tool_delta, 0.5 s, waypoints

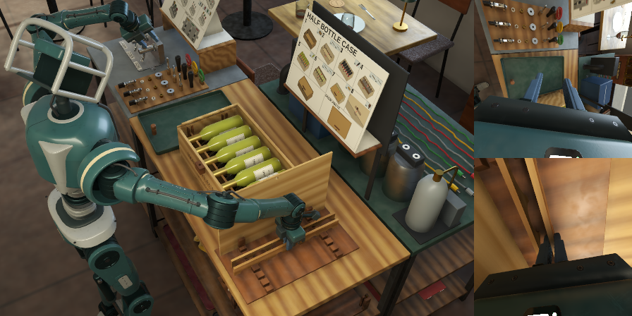R 165 1443 998, -1 100 0, 48 0 -88, 7. L -335 1094 1682, 35 84 40, 89 -44 14, 40. Base. Camera 1483, 0 72 70, 100 0 0

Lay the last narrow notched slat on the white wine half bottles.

R498500307498504498493 L500500500 B500500500
